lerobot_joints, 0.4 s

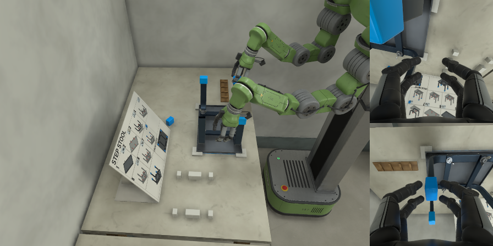R joints -28 3 84 44 108 152 49, 542 11 1073, 31 1 -95, -2 100 0, 34, tips 18 -25 146, 18 25 146, -18 24 146, -18 -24 146. L joints 19 16 66 40 56 -135 -44, 626 359 1030, 29 0 -96, -20 98 -6, 42, tips 18 29 146, 18 -29 147, -18 -29 146, -18 28 146. Torso joints 697. Base. Camera 680 1132 1874, 9 -70 -71, -100 -9 -4
{"right_j1.pos": -28.4, "right_j2.pos": 2.6, "right_j3.pos": 84.1, "right_j4.pos": 44.1, "right_j5.pos": 107.6, "right_j6.pos": 152.0, "right_j7.pos": 48.9, "right_grip.pos": 27, "right_thumb_x.pos": 18.3, "right_thumb_y.pos": -25.3, "right_thumb_z.pos": 145.9, "right_index_x.pos": 18.4, "right_index_y.pos": 24.9, "right_index_z.pos": 146.4, "right_middle_x.pos": -18.4, "right_middle_y.pos": 24.3, "right_middle_z.pos": 146.2, "right_ring_x.pos": -18.4, "right_ring_y.pos": -24.2, "right_ring_z.pos": 146.2, "left_j1.pos": 18.7, "left_j2.pos": 16.5, "left_j3.pos": 66.5, "left_j4.pos": 39.9, "left_j5.pos": 55.9, "left_j6.pos": -135.1, "left_j7.pos": -43.9, "left_grip.pos": 33, "left_thumb_x.pos": 18.4, "left_thumb_y.pos": 28.7, "left_thumb_z.pos": 146.3, "left_index_x.pos": 18.4, "left_index_y.pos": -28.8, "left_index_z.pos": 146.7, "left_middle_x.pos": -18.4, "left_middle_y.pos": -29.2, "left_middle_z.pos": 146.5, "left_ring_x.pos": -18.4, "left_ring_y.pos": 28.4, "left_ring_z.pos": 146.4, "t1.pos": 697.4, "forward.pos": 0.0, "left.pos": 0.0, "turn_left.pos": 0.0}

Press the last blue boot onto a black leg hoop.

{"right_j1.pos": -24.4, "right_j2.pos": 0.0, "right_j3.pos": 93.1, "right_j4.pos": 43.0, "right_j5.pos": 104.0, "right_j6.pos": 155.6, "right_j7.pos": 41.0, "right_grip.pos": 34, "right_thumb_x.pos": 18.2, "right_thumb_y.pos": -28.8, "right_thumb_z.pos": 146.8, "right_index_x.pos": 18.4, "right_index_y.pos": 29.5, "right_index_z.pos": 146.3, "right_middle_x.pos": -18.4, "right_middle_y.pos": 28.9, "right_middle_z.pos": 146.2, "right_ring_x.pos": -18.4, "right_ring_y.pos": -28.8, "right_ring_z.pos": 146.1, "left_j1.pos": 7.6, "left_j2.pos": 18.8, "left_j3.pos": 69.9, "left_j4.pos": 31.6, "left_j5.pos": 50.5, "left_j6.pos": -132.7, "left_j7.pos": -22.1, "left_grip.pos": 33, "left_thumb_x.pos": 18.3, "left_thumb_y.pos": 28.5, "left_thumb_z.pos": 146.3, "left_index_x.pos": 18.4, "left_index_y.pos": -28.8, "left_index_z.pos": 146.8, "left_middle_x.pos": -18.4, "left_middle_y.pos": -30.1, "left_middle_z.pos": 146.7, "left_ring_x.pos": -18.4, "left_ring_y.pos": 28.3, "left_ring_z.pos": 146.5, "t1.pos": 694.2, "forward.pos": 0.0, "left.pos": 0.0, "turn_left.pos": 0.0}
